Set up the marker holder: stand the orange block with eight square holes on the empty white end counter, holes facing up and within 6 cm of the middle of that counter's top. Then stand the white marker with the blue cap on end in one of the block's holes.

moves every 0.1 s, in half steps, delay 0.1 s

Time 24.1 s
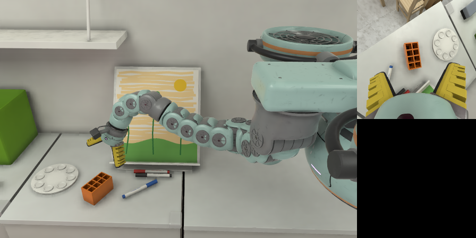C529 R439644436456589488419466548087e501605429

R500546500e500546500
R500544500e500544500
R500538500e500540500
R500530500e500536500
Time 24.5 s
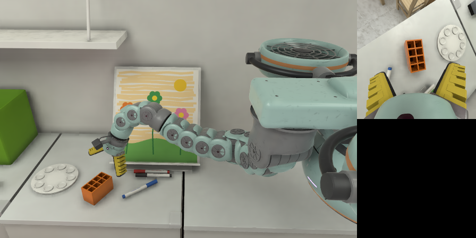C529 R439653436456589489419466548087e501614429

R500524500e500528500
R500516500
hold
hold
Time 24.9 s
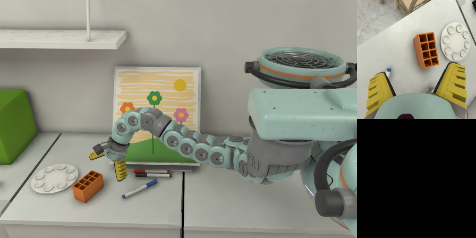C529 R439656436456589488419466548087e501617429

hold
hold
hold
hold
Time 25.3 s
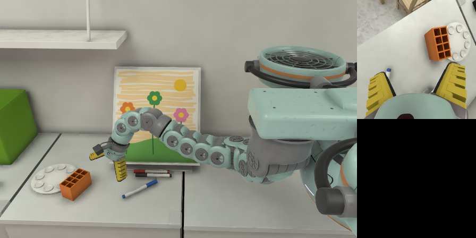C529 R439656436456589489419466548087e501617429

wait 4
R498500501498502501500
R494500502495506503500
R488500500491510504500
R481502500483514507500
R474502505478518510500
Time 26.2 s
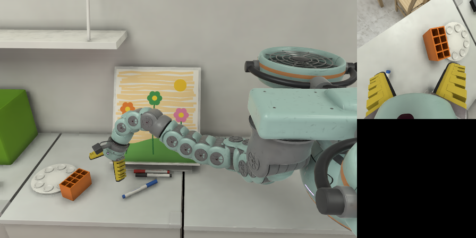C529 R438656436453587486422467553087e500618430

R473502506474522512500
R472502504473524510500
R472502504473524510500
R470500505474524512500
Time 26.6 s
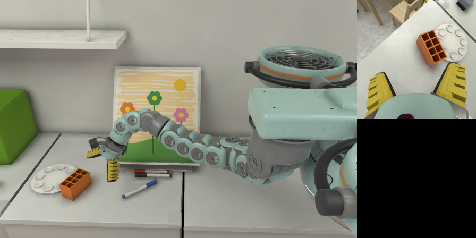C529 R432657437445581479434473570087e499619433

R472502504474522512500
R471502503474522512500
R472502504474524512500
R472504502474524512500
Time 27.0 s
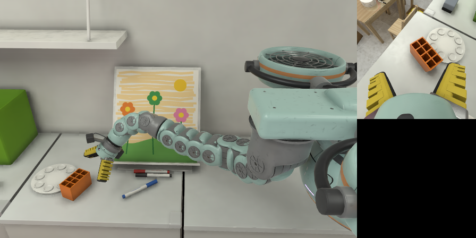C529 R426657438435572474448483584087e498620435

R474504505474524512500
R472502504474522512500
R476502504479518509500
R484502501486512507500
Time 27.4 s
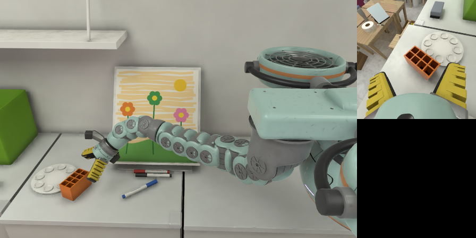C529 R421657439426561473463496593087e497622435

R491500501492506503500
hold
hold
R501500502
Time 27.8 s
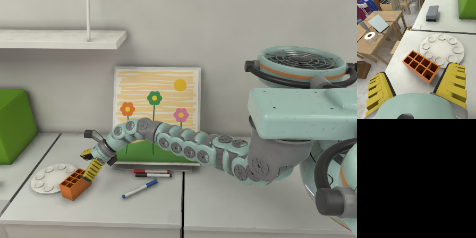C529 R419658439424559473467500594087e496622435

R501502502
R500510500e503516501
R500526500e502530499
R502544499e502544499
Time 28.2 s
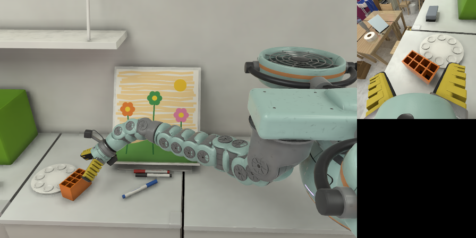C529 R419659439424559474467500594087e496626435

R500550500e502550499
R500558500e502556499
R500554500e502552499
R500546500e502548499
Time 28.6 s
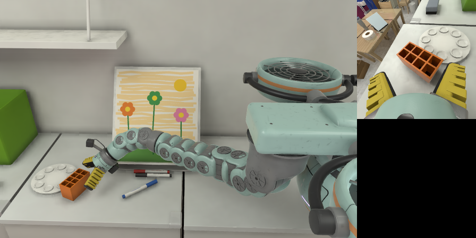C529 R419670439424559473467500594087e496636435

R498530501e503536501
R500514500e503518501
Re502502499
hold
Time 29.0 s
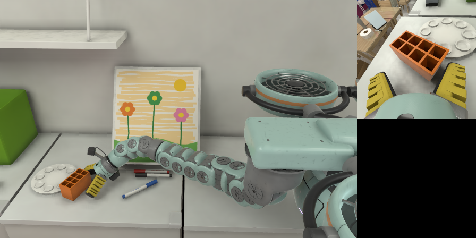C529 R419675439424559473467500594087e496641435

hold
hold
R503502486
R507502471
